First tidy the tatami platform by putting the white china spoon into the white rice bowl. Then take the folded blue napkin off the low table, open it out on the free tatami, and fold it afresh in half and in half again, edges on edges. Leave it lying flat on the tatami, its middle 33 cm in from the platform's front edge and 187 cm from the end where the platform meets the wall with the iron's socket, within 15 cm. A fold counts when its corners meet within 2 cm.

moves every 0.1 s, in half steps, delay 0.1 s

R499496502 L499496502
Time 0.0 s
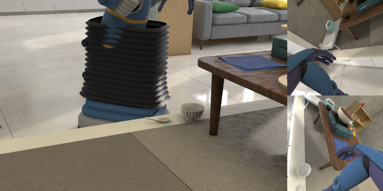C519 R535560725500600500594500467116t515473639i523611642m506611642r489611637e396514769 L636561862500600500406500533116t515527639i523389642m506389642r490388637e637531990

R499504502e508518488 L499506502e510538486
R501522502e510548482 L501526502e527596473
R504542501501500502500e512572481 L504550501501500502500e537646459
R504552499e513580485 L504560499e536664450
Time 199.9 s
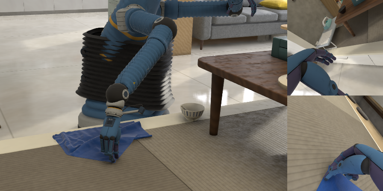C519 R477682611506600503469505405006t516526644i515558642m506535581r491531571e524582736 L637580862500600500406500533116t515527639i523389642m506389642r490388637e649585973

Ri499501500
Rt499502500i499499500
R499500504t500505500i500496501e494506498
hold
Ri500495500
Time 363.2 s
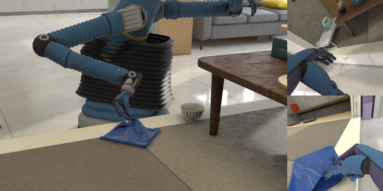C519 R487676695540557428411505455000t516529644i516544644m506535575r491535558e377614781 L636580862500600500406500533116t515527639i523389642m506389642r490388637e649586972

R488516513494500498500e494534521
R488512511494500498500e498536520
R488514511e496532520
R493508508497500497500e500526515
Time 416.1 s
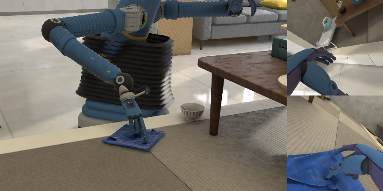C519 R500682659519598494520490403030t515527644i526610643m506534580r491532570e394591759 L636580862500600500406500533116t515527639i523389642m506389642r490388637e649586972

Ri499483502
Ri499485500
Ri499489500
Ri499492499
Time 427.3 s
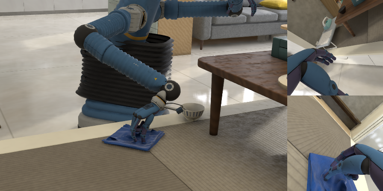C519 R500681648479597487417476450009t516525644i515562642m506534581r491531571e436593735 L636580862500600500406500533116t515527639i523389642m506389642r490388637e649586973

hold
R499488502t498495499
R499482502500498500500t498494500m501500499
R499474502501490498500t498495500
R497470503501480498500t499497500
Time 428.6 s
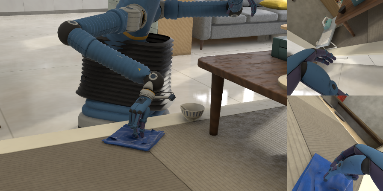C519 R500675649495598480451480415009t516524644i515562642m506534581r491531571e416590744 L636580862500600500406500533116t515527639i523389642m506389642r490388637e649586973

R494494505500462494500
R494496505500462494500
R497498503500462494500e468498522
R499500504502462492500
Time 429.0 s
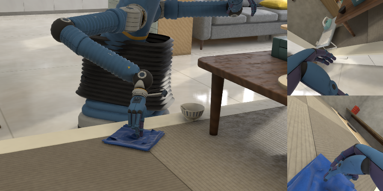C519 R500675649504598480475481405009t516524644i515562642m506534582r491531571e407588750 L636580862500600500406500533116t515527639i523389642m506389642r490388637e649586973

R497502503502462492500
R499498504502462492500t499497498
R495498503502462494500e484494512
R497500503502462494500
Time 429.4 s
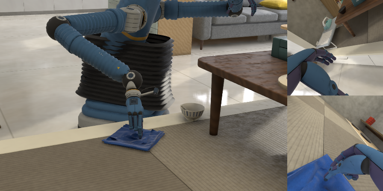C519 R500676650513598484502483401008t517526644i515562642m506535582r491531571e401587754 L636580862500600500406500533116t515527639i523389642m506389642r490388637e649586972

R497500503502462494500
R499502504502464494500
R499500502502472494500
R499496502501484496500
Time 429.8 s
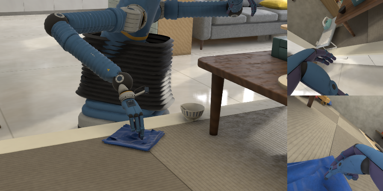C519 R500678651520597489527484405006t517527644i515562642m506535582r491531571e398584756 L636580862500600500406500533116t515527639i523389642m506389642r490388637e649586973

R498494499501492498500e506500495
hold
hold
hold
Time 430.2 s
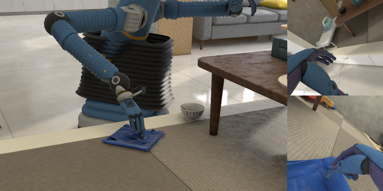C519 R500677650521597491532484407006t517527644i515562642m506535582r491531571e398582756 L636580862500600500406500533116t515527639i523389642m506389642r490388637e649586973

hold
hold
Ri504501500
Rt498493499
Ri504501500
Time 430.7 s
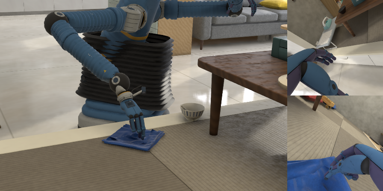C519 R500678651521597491532484407007t517527644i518563642m506535582r491531571e398582756 L636580862500600500406500533116t515527639i523389642m506389642r490388637e649586973

Rt498494499i504500500m500500499
hold
Rt498496500i502500500
hold
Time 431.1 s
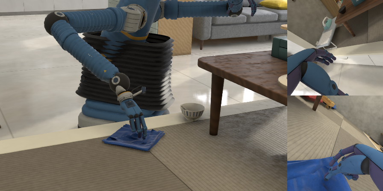C519 R500678651521597491532484407009t516525644i522563642m506535581r491531571e398582756 L636580862500600500406500533116t515527639i523389642m506389642r490388637e649586973

Rt499497500
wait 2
R499498502
R500502500
R501510498
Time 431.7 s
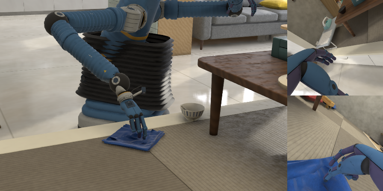C519 R500678651521597491532484407011t516522644i523563642m506534581r491531571e398582756 L636580862500600500406500533116t515527639i523389642m506389642r490388637e649586973

R502514499
R500512500
R498506499
R498500499
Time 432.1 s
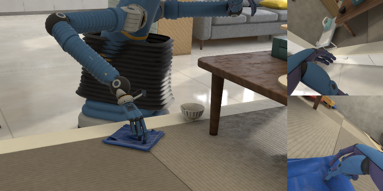C519 R501681650522597491532484407011t516522644i523563642m506534581r491531571e399583755 L636580862500600500406500533116t515527639i523389642m506389642r490388637e649586973

hold
hold
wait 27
Ri500497500
hold
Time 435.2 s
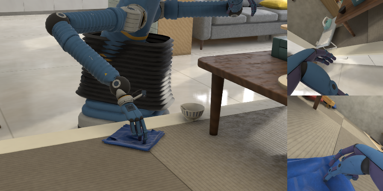C519 R501681650521597491532485407011t516522644i523563642m506534581r491531571e400583755 L636580862500600500406500533116t515527639i523389642m506389642r490388637e649586973

hold
hold
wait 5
R499502498510500503500
R499502496517502505500
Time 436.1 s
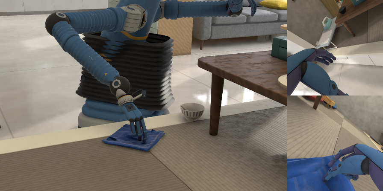C519 R501681650521597491532485407010t516522644i523560642m506534581r491531571e400583755 L636580862500600500406500533116t515527639i523389642m506389642r490388637e649586973

R501504496520502508500
R502504494520500508500
R501504496520498508500
R501504498517500505500
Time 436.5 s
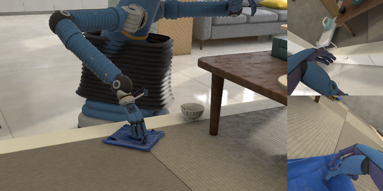C519 R501682649517598505532499405010t517522644i523560642m506534581r491531571e405580751 L636580862500600500406500533116t515527639i523389642m506389642r490388637e649586972

R500502500510500503500
hold
hold
Ri500509500
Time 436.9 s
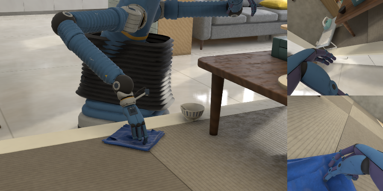C519 R501682649515598513532508406010t516522644i523560642m506534581r491531571e408581749 L636580862500600500406500533116t515527639i523389642m506389642r490388637e649586973

Ri499510500
Ri500511501
Ri501512501
Ri501512501
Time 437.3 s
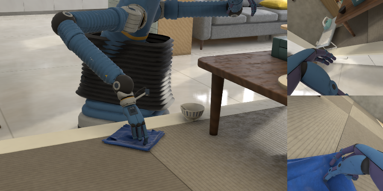C519 R501682649514598513532508406013t516523644i522567641m506534581r491531571e408581749 L636580862500600500406500533116t515527639i523389642m506389642r490388637e649586973

hold
hold
hold
hold
R498498506489496497500
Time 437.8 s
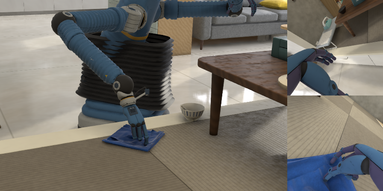C519 R501682649514598513532508406016t516523645i523573641m506534581r491531571e408581749 L636580862500600500406500533116t515527639i523389642m506389642r490388637e649586973

R498496508477492493500
R497496510472492489500e476502516
R497496510474492490500
R497496510480494492500
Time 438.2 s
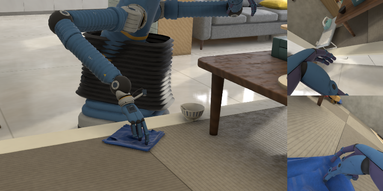C519 R501682650519598499537492407019t516522644i523578642m506534581r491531571e404580752 L636580862500600500406500533116t515527639i523389642m506389642r490388637e649586973

R498498506487496494500
R499500504493498496500
R499500502
hold
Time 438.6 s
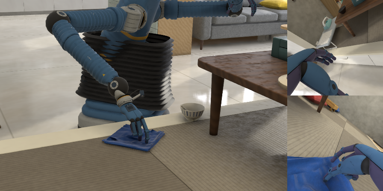C519 R501681650523597491538483409019t516522644i523578642m506534581r491531571e400581755 L636580862500600500406500533116t515527639i523389642m506389642r490388637e649586973

hold
Ri500489500
Ri503492502
Ri502492502
Ri500491500
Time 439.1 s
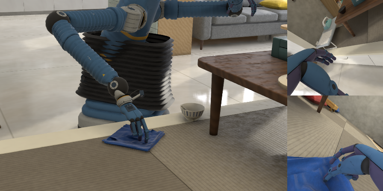C519 R501681650523597491538483409015t516522644i525570644m506534581r491531571e400581755 L636580862500600500406500533116t515527639i523389642m506389642r490388637e649586972

Ri498488499
Ri498489498
hold
hold
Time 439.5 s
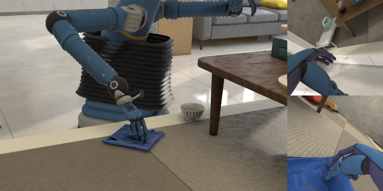C519 R501681650523597491538483409009t516522644i523557642m506534581r491531571e400581755 L636580862500600500406500533116t515527639i523389642m506389642r490388637e649586972

hold
R499502498509500505500
R501504496520500510500
R504504495524500511500
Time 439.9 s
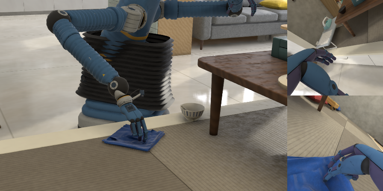C519 R501681650521598496539488409008t516522644i523556642m506534581r491531571e401580754 L636580862500600500405500533116t515527639i523389642m506389642r490388637e649586973

R504504495522500509500
R501504496519500508500
R501502498515500507500
hold
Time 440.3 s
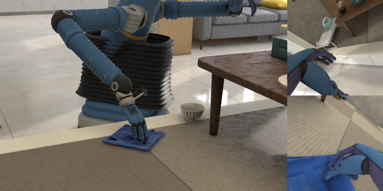C519 R501682649515598511539505408008t517522644i523555642m506534581r491531571e408579750 L636580862500600500406500533116t515527639i523389642m506389642r490388637e649586972

hold
R499500504
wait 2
R499500504502500501500
hold
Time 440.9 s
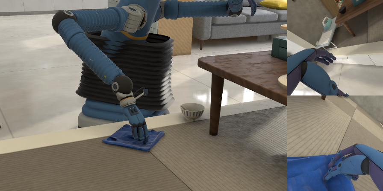C519 R501682649514598513539507408008t516522644i523555642m506534581r491531571e409579749 L636580862500600500406500533116t515527639i523389642m506389642r490388637e649586973

hold
R499500502i500509500
Ri498509500
Ri499510501
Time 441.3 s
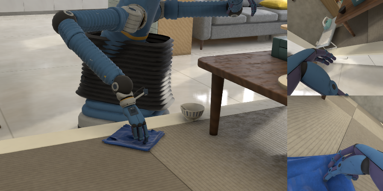C519 R501682649514598514539508408008t516522644i523557642m506534581r491531571e409580749 L636580862500600500406500533116t515527639i523389642m506389642r490388637e649586973

Ri500512501
Ri501512501
Ri501513501
Ri501514501
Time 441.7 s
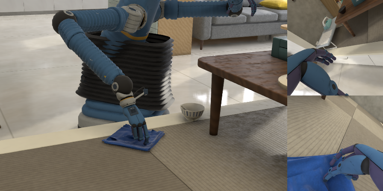C519 R501682649514598514539508408013t516522645i522567641m506534581r491531571e409580749 L636580862500600500406500533116t515527639i523389642m506389642r490388637e649586973

Ri501514501
Ri501513501
hold
hold
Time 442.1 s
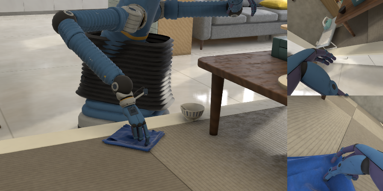C519 R501682649514598514539507408016t516524645i522576641m506535581r491531571e409580749 L636580862500600500406500533116t515527639i523389642m506389642r490388637e649586973

hold
R501498502
R501492502
R499480502
R499470504
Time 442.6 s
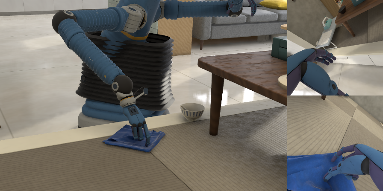C519 R501682649514598514539507408020t516523645i523582642m506535581r491531571e409580749 L636580862500600500406500533116t515527639i523389642m506389642r490388637e649586973

R499472502
R499480502
hold
R499494502
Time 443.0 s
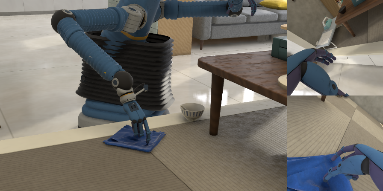C519 R501678649514598514539508408022t516522644i523585642m506534581r491531571e408579750 L636580862500600500406500533116t515527639i523389642m506389642r490388637e649586973

R499494502
hold
hold
R500494500499504502500i492498500
R502494501500510506500i492494500
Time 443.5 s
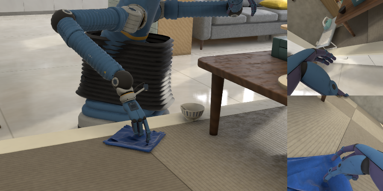C519 R501677650514598514539508408022t516522644i523585642m506534581r491531571e407578750 L636580862500600500406500533116t515527639i523389642m506389642r490388637e649586973

R503492503499520510500i494491500
R505490504498528514500i499490500
R506488502497532516500i500490500
R506490500497532516500i500490500
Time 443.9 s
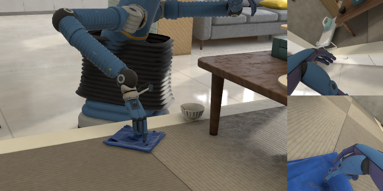C519 R502677650509599512526509404018t516522644i515576642m506534581r491531571e409576749 L636580862500600500406500533116t515527639i523389642m506389642r490388637e649586973

R506490500497532516500i500490500
R508490500497532516500t499503500i500497499m500500499r500500498
R506488502497532516500t499499500i500499500m501500500r500500499
R506488502497532516500t499498499i500499500m501500500e536524477
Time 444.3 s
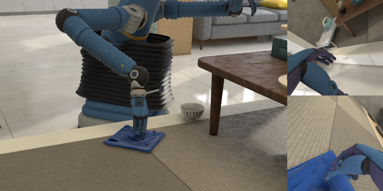C519 R502676649500600509501509400012t516523644i515564642m506534581r491531571e414577746 L636580862500600500406500533116t515527639i523389642m506389642r490388637e649586973

R506488500497532516500i500497500m500500501r500500501
R507490498499532516500
R506492500502530520500
R504496499506528521500
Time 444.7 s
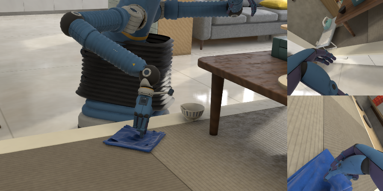C519 R503674649492599509477507403010t516524644i515563642m506534581r491531570e420580742 L636580862500600500406500533116t515527639i523389642m506389642r490388637e649586973

R505498497511526520500
R506500495513526521500
R506500495515526521500
R503500497515526521500
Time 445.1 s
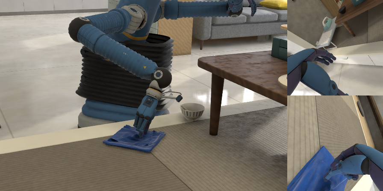C519 R504674648481596518457508410010t516524644i515563642m506534582r491531571e431586737 L636580862500600500406500533116t515527639i523389642m506389642r490388637e649586973

R503500497515526521500
R502500494515526521500
R504500495513526521500
R504500495513526521500t499497498
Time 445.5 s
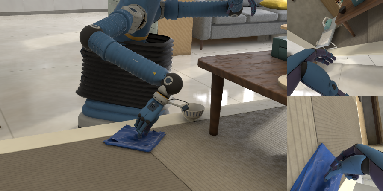C519 R504675648472590533439510422010t516524644i515563642m506534582r491531571e444593733 L636580862500600500406500533116t515527639i523389642m506389642r490388637e649586973

R501500496515526521500
R501502496513524521500
R501500498510518516500
R500498500505512510500
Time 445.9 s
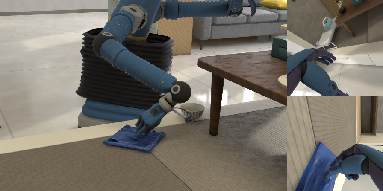C519 R504675648467582547424507436007t517526644i515563642m506534582r491531571e459601730 L636580862500600500406500533116t515527639i523389642m506389642r490388637e649586973

R498494501503506505500
hold
R499496502
hold
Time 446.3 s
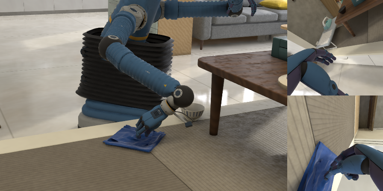C519 R504675648467579552420505441007t517527644i515563642m506534582r491531571e464603729 L636580862500600500406500533116t515527639i523389642m506389642r490388637e649586973

hold
R499494502m500500501
hold
R499494502494498498500
R498496501489498497500
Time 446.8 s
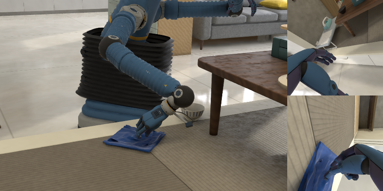C519 R504676648466579552420505440007t517527644i515563642m506535582r491531571e464603729 L636580862500600500406500533116t515527639i523389642m506389642r490388637e649586973

R496496501478498496500
R496496501470498495500
R496496501464498493500
R496496501465498492500
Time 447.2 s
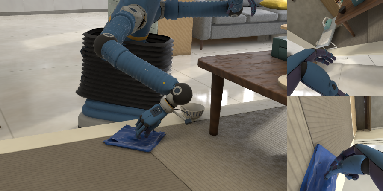C519 R504676647467586539421498439007t517527644i515563642m506535582r491531571e457600730 L636580862500600500406500533116t515527639i523389642m506389642r490388637e649586973

R495498503465498492500
R495498503465498492500
R496498501464498493500
R498502501466498494500
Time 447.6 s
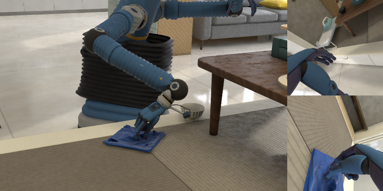C519 R503677645472595515422487439007t517527644i515563642m506535582r491531571e446595732 L636580862500600500406500533116t515527639i523389642m506389642r490388637e649586973

R499510498478498496500
R500516494490500497500
R503510490
R504500487
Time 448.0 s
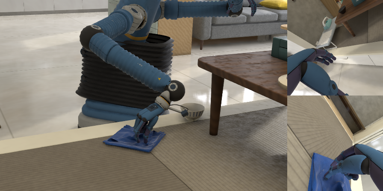C519 R503680644475597499422479441007t517527644i515563642m506535582r491531571e443593733 L636580862500600500406500533116t515527639i523389642m506389642r490388637e649586973

R505494485
R504494487t499493499m500500499
R503496490t499494499
R502496494
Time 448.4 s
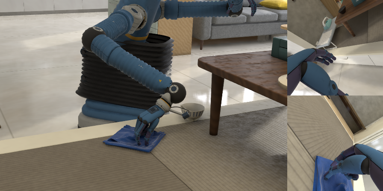C519 R504681641475597499422479441007t517526644i515563642m506535582r491531571e445595732 L636580862500600500406500533116t515527639i523389642m506389642r490388637e649586973

R501494498t499495499
Rt498495500
Rt498494500
Rt498496500
